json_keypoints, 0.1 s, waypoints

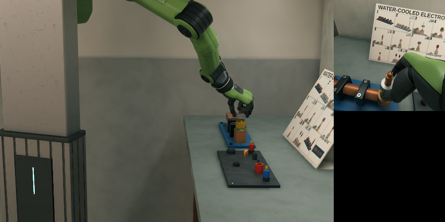R 330 -560 117, 41 8 -91, 21 -98 1, 18, tips 16 23 124, 15 68 125, 7 45 62, -10 43 55. Base. Camera -1621 -939 560, 92 31 -22, 32 -95 1
{"arm": {"points": [280.2, -569.3, 225.8, 325.6, -541.2, 116.6, 333.6, -578.6, 117.0], "thumb": [16.3, 23.4, 124.5], "index": [15.2, 67.9, 125.2], "middle": [6.5, 45.5, 62.4], "ring": [-9.9, 42.9, 55.2]}, "base": [0.0, 0.0, 0.000]}

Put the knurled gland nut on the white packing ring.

{"arm": {"points": [288.6, -525.9, 224.7, 335.5, -549.1, 116.1, 321.3, -567.2, 116.3], "thumb": [17.3, 41.4, 120.5], "index": [17.2, 51.9, 121.2], "middle": [6.6, 44.8, 63.3]}, "base": [0.3, 0.0, -0.001]}
